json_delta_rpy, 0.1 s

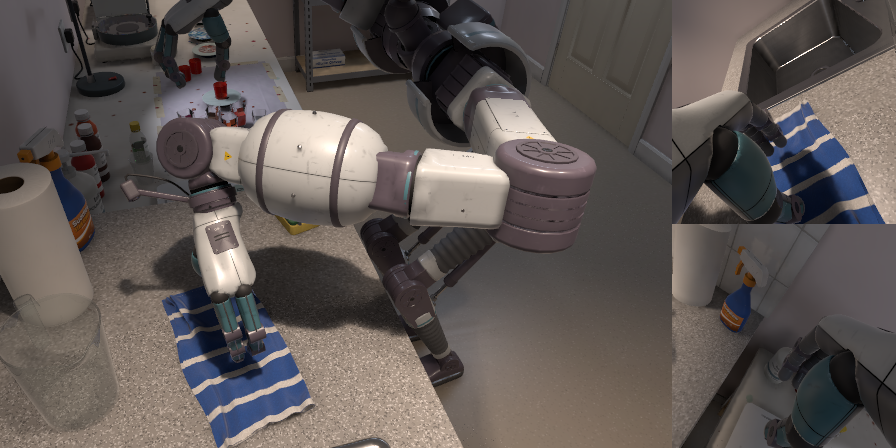R 613 87 376, 0 0 -100, 100 0 0, 52, tips 21 22 153, 29 94 155, 6 94 154. L 639 562 207, -1 1 -100, 20 -98 -2, 68, tips 22 -22 154, 30 -111 155, 6 -110 155. Camera 650 1127 832, -22 -75 -63, -96 28 1

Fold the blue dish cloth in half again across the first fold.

{"left": {"position": {"x": -0.2, "y": 0.0, "z": -5.8}, "grip": 0.53, "index": {"index_x": 0.0, "index_y": 3.5, "index_z": 0.0}, "middle": {"middle_x": 0.0, "middle_y": 3.6, "middle_z": 0.0}}}
